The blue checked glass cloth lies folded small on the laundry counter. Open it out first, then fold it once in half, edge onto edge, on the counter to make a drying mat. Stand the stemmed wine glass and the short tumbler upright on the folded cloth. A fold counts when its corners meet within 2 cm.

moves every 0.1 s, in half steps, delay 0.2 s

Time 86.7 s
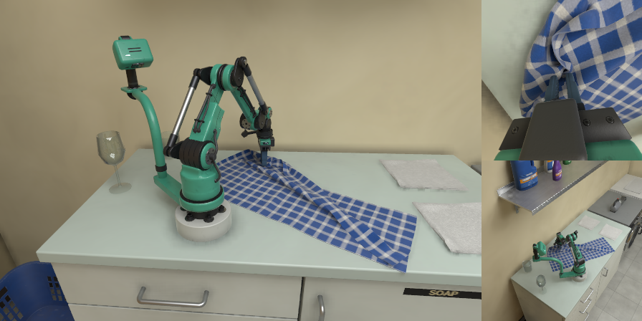C526 R517622477500600500504500400005

R500500500500500500495
hold
hold
hold
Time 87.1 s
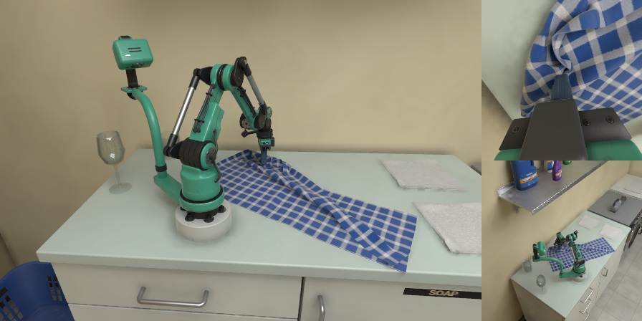C526 R517622477500600500504500400000

R504486501500500500512
R509472502500500500531
R513460500
R514456501500500500540
R513460500500500500540
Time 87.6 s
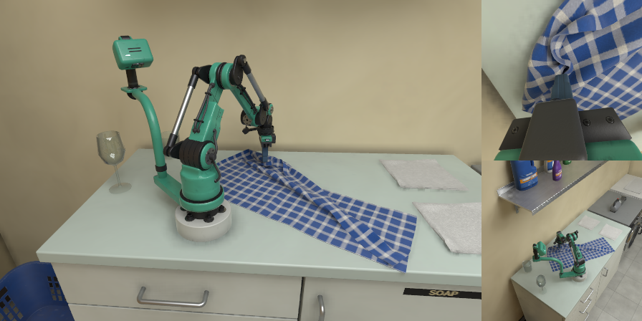C526 R518617477500600500504500400000

R510468500500500500540
R506482499500500500540
R503494500500500500540
R500500500500500500528
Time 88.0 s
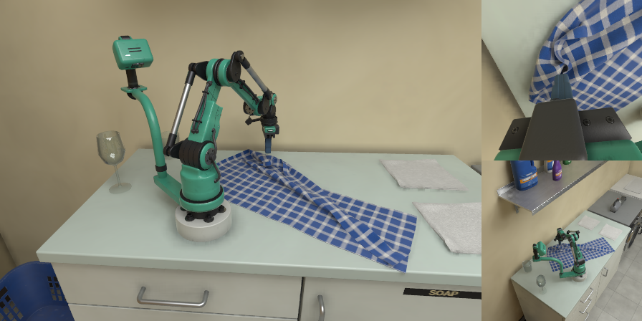C526 R521610477500600500504500400014

hold
hold
hold
R504502501500494500497
R507506501500486500493
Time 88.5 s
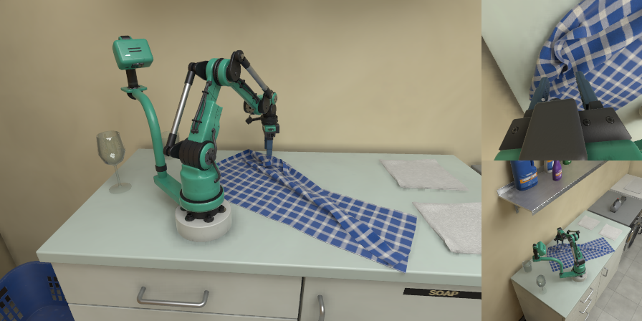C526 R521610477500600500505500400042

R510508500500476500500
R510508500500468500488
R513510500500466500500
R513510500500464500496
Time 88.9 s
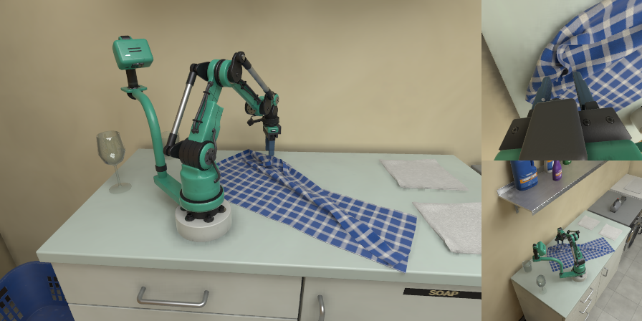C526 R523612477500600500523500403030

R513510500500464500500
R513510500498464499495
R513512500498464499500
R511512499500466500500
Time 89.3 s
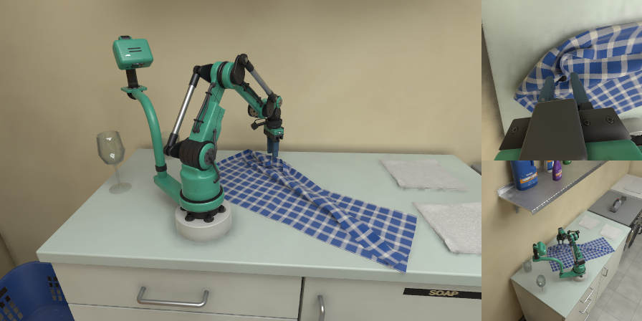C526 R525614477500600500545500411021

R508510499500472500500
R506510499500480500500
R504518501500490500500
R503526500500496500497
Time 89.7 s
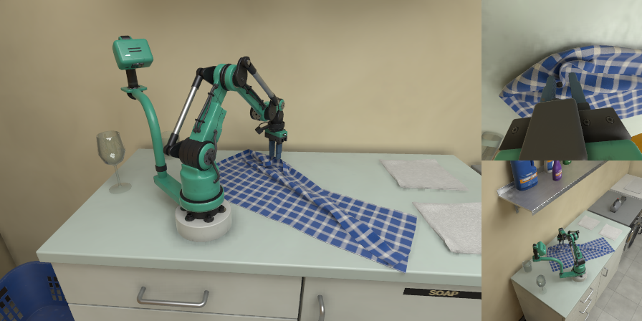C526 R527616477500600500562500422021

R503528500
R501526498
R500516500
hold
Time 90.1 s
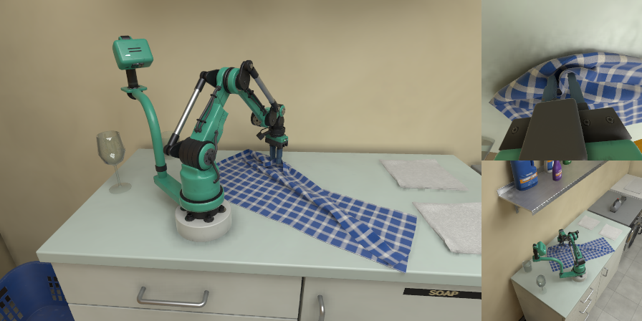C526 R528622476500600500564500423018

hold
R500500500500500500491
R500500500500500500491
R500500500500500500495
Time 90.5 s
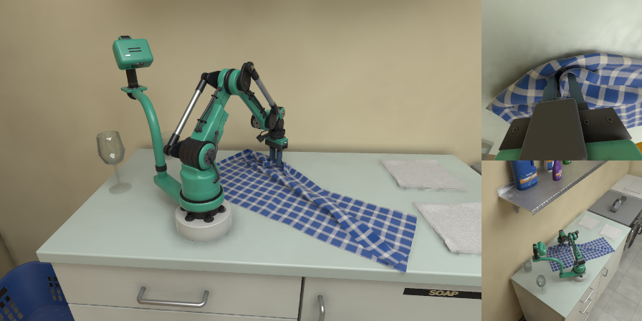C526 R528622477500600500564500423009

hold
hold
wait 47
R494482498
R489464494500502500500
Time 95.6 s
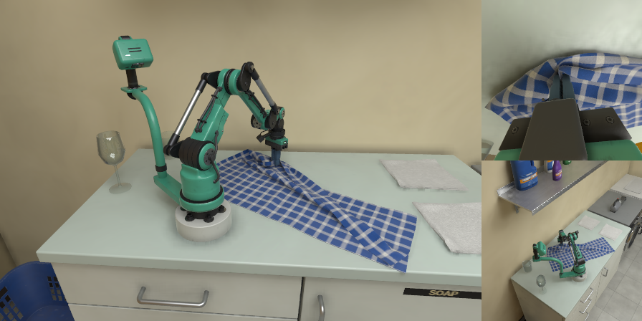C526 R527622476500600500564500423002

R482456491500504500500
R477456490500510500500
R472460490500520500500
R466464488500530500500
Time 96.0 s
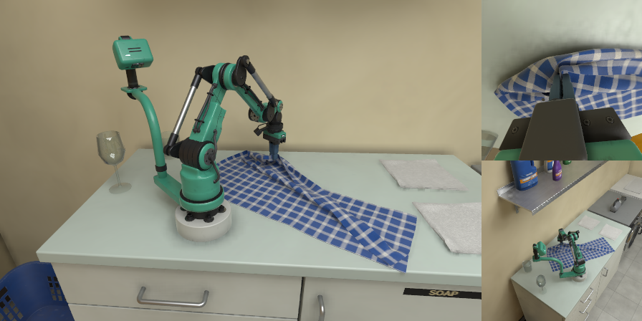C526 R523613475500600500559500420002

R463464486500534500500
R461464484500536500500
R460464486500536500500
R460464486500536500500
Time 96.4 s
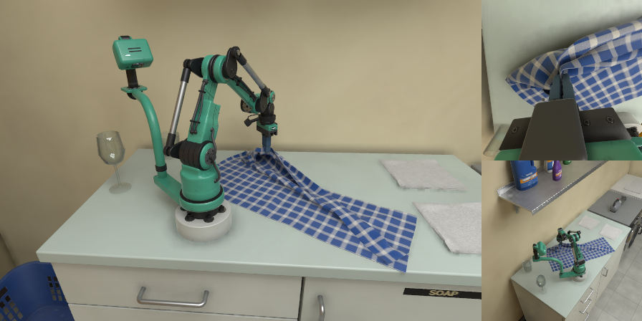C526 R517606472501600500541500409002

R460466486500536500500
R463468486502534501500
R470474489500526503500
R479482494499518502500
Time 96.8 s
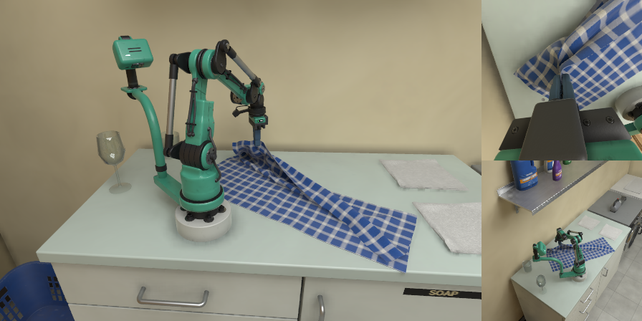C526 R508599470501600500516500401002

R490490497500510500500
R497498498500504500500
R500500500
hold
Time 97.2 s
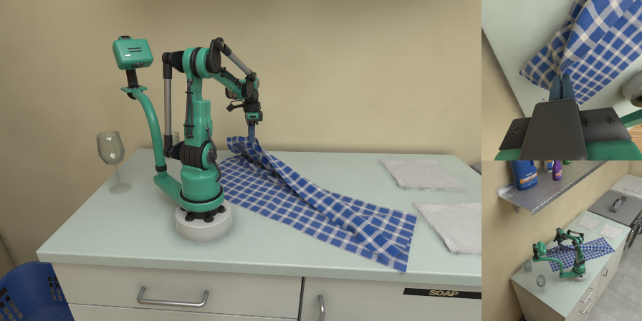C526 R505597469500600500507500400002

hold
hold
hold
hold
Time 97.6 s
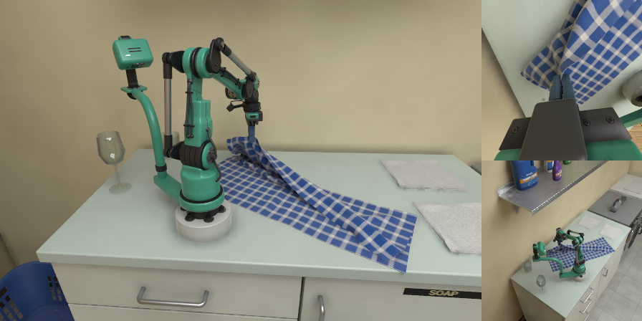C526 R505597469500600500507500400002

hold
hold
hold
hold
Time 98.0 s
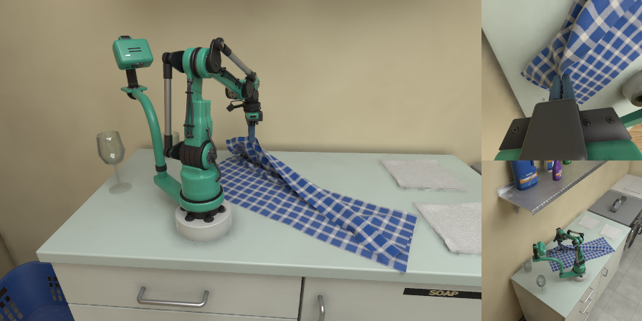C526 R506597469500600500507500400002

hold
R489500494498506499500
R474502487497514498500
R459502480494522498500
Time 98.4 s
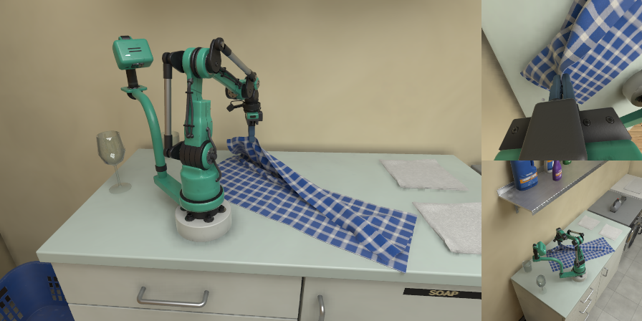C526 R505597468500600499506499400002

R452504474493528499500
R446506472491532498500
R442506469491534498500
R444510468491534498500
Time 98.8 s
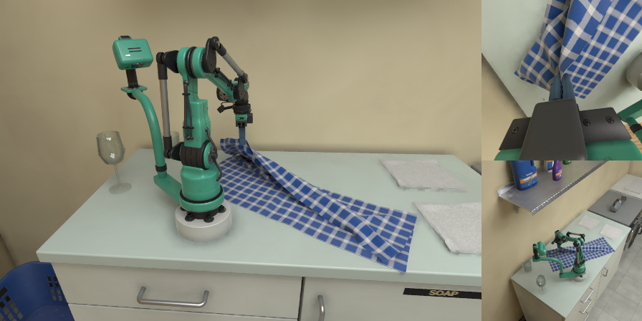C526 R495597464501600494487495401002

R443518465490534497500
R443530462487532494500
R444540458482530493500
R450544460484526495500
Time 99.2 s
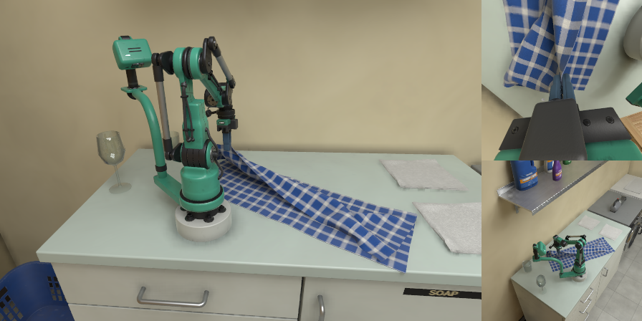C526 R483601457502599486463488408002

R459542465485522496500
R468542469487516497500
R477540474490510497500
R482536478493506499500
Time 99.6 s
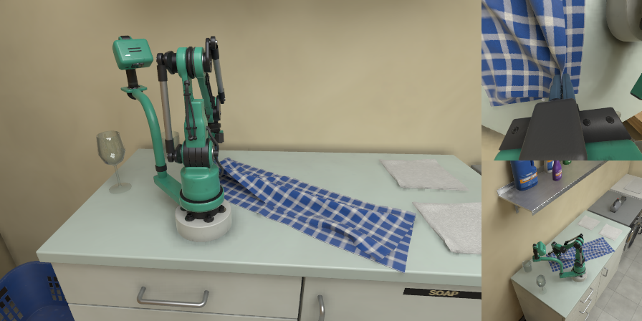C526 R473611449502597475449480417002

R485532483496504499500
R492520491496502499500
hold
R500500500
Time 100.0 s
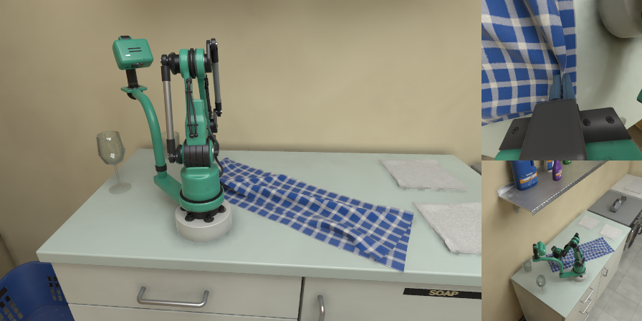C526 R470617446503596471446477419002

hold
hold
hold
R493510492502500501500
R488520486
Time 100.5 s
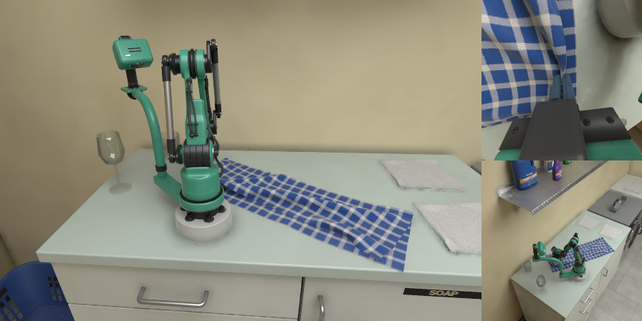C526 R470617445502596471446477419002

R487524482503500500500
R487522484503500500510
R487514487498500499500
R487504490494500501521
